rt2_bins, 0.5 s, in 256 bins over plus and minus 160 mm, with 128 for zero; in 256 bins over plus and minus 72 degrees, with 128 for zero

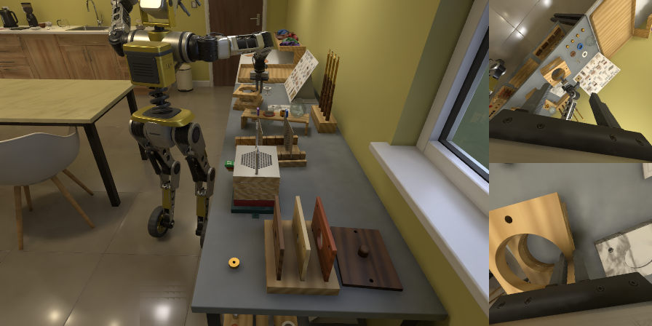R 534 -331 102, 0 -1 -100, 5 -100 1, 13. L 498 55 548, 33 -48 -82, 67 -49 56, 75. Base. Camera -1088 -729 653, 80 24 -55, 29 -96 0

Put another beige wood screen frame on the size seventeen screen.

0 128 137 156 128 128 112 254 128 128 128 128 128 128 81 128 128 128
